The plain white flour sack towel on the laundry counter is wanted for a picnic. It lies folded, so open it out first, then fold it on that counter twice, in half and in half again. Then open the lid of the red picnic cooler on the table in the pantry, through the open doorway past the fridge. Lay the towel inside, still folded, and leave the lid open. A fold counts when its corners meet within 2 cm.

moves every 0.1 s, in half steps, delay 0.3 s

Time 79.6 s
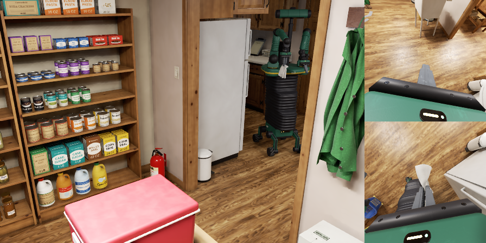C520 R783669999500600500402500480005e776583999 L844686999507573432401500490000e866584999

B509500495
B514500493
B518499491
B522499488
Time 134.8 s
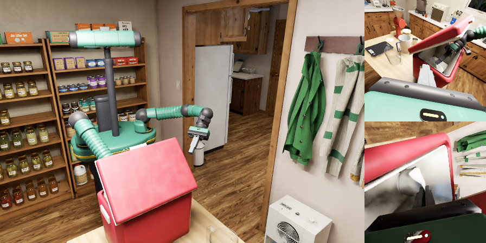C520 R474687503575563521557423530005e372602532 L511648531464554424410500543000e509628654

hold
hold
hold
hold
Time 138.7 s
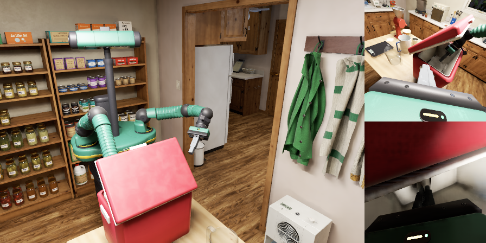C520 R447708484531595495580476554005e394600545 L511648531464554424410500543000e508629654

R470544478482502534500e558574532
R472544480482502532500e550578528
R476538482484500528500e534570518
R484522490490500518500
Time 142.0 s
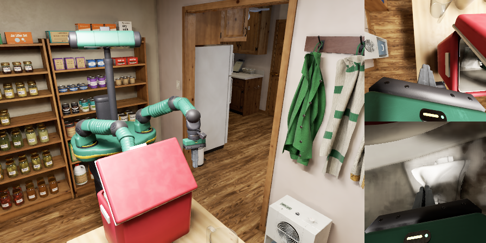C520 R436724475487596474581525553004e414623556 L517668529505599486406500466000e489604614

hold
L498496502
hold
hold
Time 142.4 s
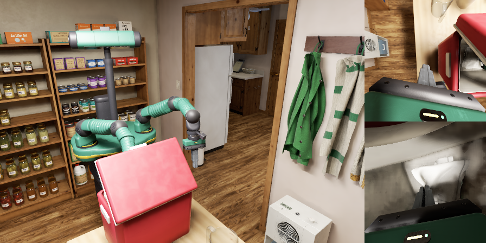C520 R436724475487596474581525553004e414623556 L517668529505599486406500465000e489604613

hold
R492498498498500504500
R484500492496500506500 L496498502
R482500490496500506500
R482500492496502506500e498512490
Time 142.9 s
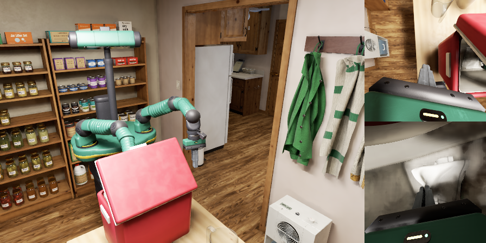C520 R436724475487596474581525552004e414623556 L518668530505599486406500465000e489604614

R488498496
R494498498
hold
hold
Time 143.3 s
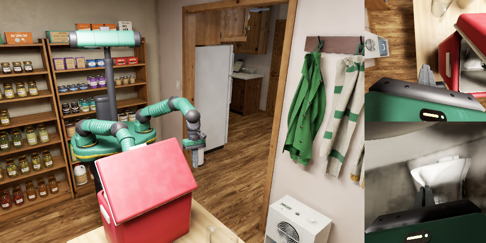C520 R433724473482594472580530551004e415624556 L518668530505599486406500465000e489604614

hold
hold
R496496504
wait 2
R496498502
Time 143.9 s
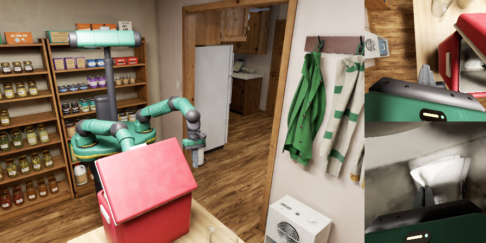C520 R433725472482594471580531551004e414625555 L518668530505599486406500466000e489604614

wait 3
R508478510506498486500
R520460520512498474500e484450498
R526450526514498468500e480442498
R526450526514498466500e474444494
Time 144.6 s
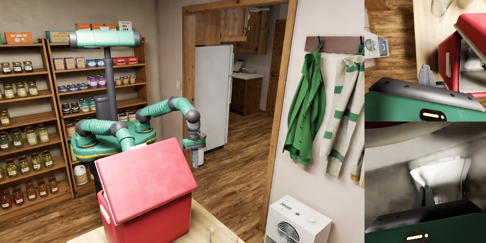C520 R433725473482594471580530551004e415624556 L518668530505599486406500466000e489604614

R526452522516500466500 L496496502
R524458522516500466500
R524460520516500466500
R524462522516500466500
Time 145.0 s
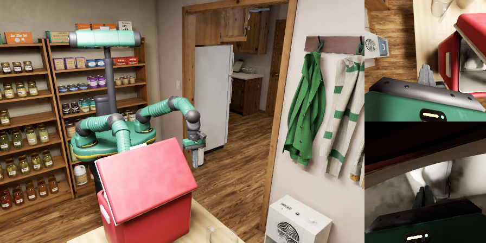C520 R439715478507598481584505554004e409609555 L518668530505599486406500466000e489604614

R524462522516500468500
R524462522516500468500
R526462522518500468500
R526464522520500468500
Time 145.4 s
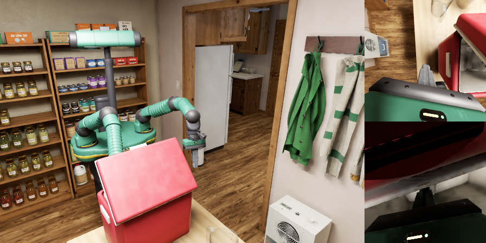C520 R444708482527596490583482553004e402602552 L518668529505599486406500466000e489604614

R526464524520498468500
R528464526520496468500
R530466528522496470500
R534468530522496472500
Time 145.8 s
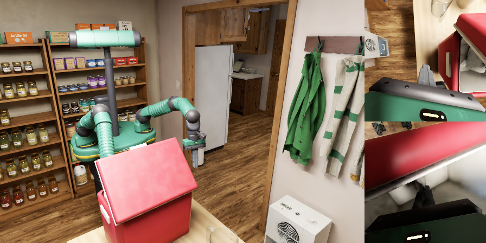C520 R450701486548588501576458549004e394597547 L517668530505599486406500466000e489604614

R542472534518496476500
R550480538516498482500
R556486542512498488500
R558488544510498492500
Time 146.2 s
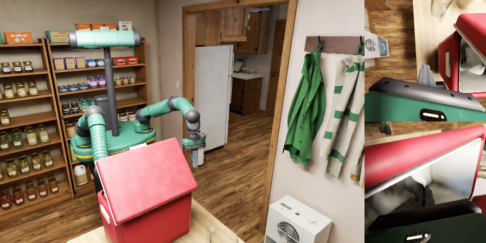C520 R457694491565574514563436543004e388598542 L517668529505599486406500465000e489604614

R552492540508500494500
R542494532506500496500
R522494518504500498500
hold
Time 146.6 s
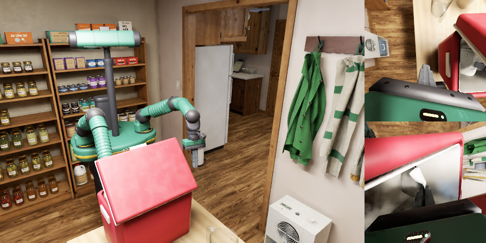C520 R469691499572566522556426538004e390601542 L517668529505599486406500465000e489604614

hold
hold
hold
hold
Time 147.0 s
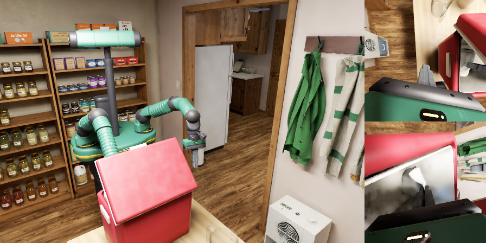C520 R475690504573564525555424535004e392602543 L518668530505599486406500466000e489604614

hold
hold
R486520492498498504500
R474540482496496510500
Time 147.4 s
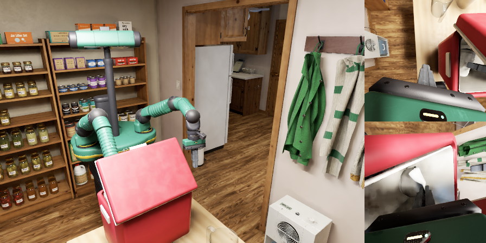C520 R475690504573564525555424535004e392602543 L517668529505599486406500466000e489604614

R462544474490498518500
R456538470484500524500
R456532470480500528500
R460530476480500528500
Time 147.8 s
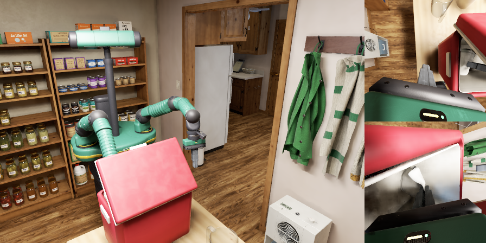C520 R473695502570567525557427537004e393605541 L517668530505599486406500465000e489604614

R464532478478502528500
R466534478478502530500
R466532478480502530500
R468534480480502530500
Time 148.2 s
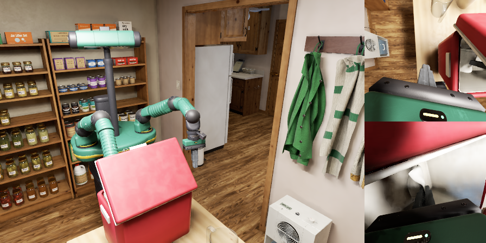C520 R464703495556581516569443545004e396605544 L517668529505599486406500465000e489604614

R466538480480502532500
R466540478480504532500
R466544478482504532500
R466544476484502532500
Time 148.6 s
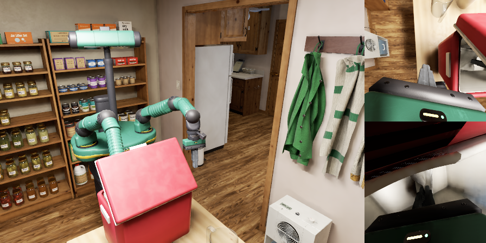C520 R457711490538593503579466551004e403606549 L517668529505599486406500465000e489604614

R460538474482502532500
R454530470480504530500e524544514
R448518466482504526500e512534502
R444506462484504524500e506530496
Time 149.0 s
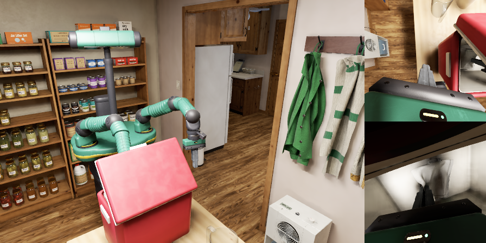C520 R449721485512599489585495552004e412617555 L518668530505599486406500465000e489604614

R448500466488504520500e502524494
R458498474490504516500e502520494
R474498486
R488498496
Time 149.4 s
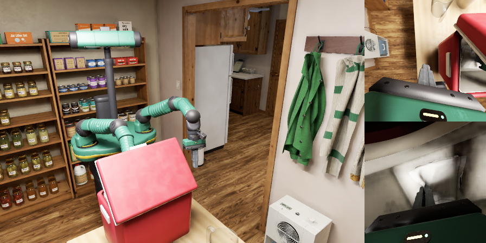C520 R440725478495597478586515549004e414621556 L518668530505599486406500466000e489604614

hold
hold
R498496502
R498496502500500502500
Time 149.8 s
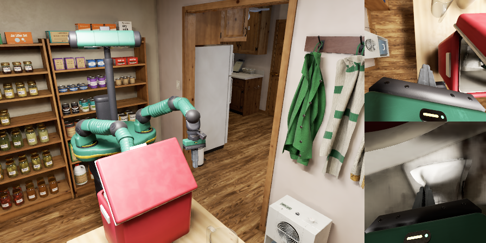C520 R435725474488596474585524547004e414623555 L518668530505599486406500465000e489604614

hold
hold
hold
Re492500486
Re484490482
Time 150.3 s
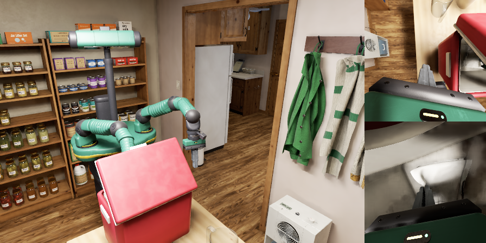C520 R435725474487596474585524547004e414623555 L518668530505599486406500466000e489604614

Re482490480
R496498500500500500522
R496500500
R494502500
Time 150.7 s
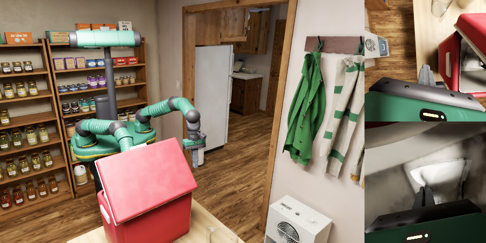C520 R435725474487596474585525547004e413622554 L518668530505599486406500466000e489604614

R490500496
R488496496
R492492496
R496484500
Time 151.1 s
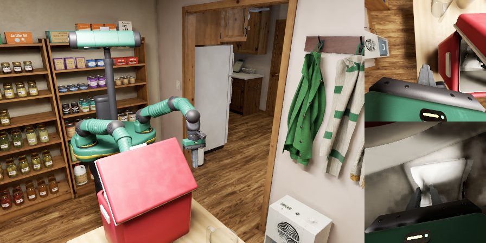C520 R435726474487596474585525547026e411621552 L518668530505599486406500466000e489604614

R500468504498500494500
R510456508500500490500
R530454516502500484500
R550462524502502480500
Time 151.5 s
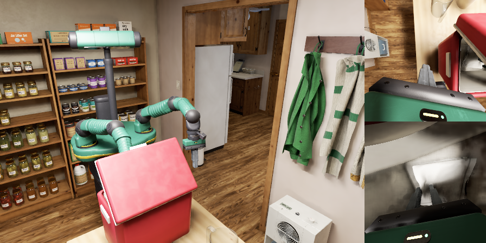C520 R433725473487596474585525547026e411620552 L517668529505599486406500466000e489604614

R562474530504504478500
R566484532504504480500
R568494534502504484500
R566502536500504490500
